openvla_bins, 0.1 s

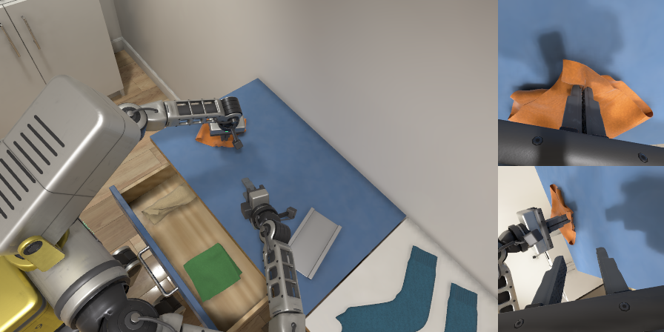R -7 66 1010, -34 -49 81, 6 84 53, 39. L -86 -100 1194, -15 31 94, -97 11 -19, 2. Base. Camera 1789, 11 -52 -85

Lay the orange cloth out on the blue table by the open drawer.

128 128 128 128 128 128 91 128 128 128 128 128 128 0 128 128 128
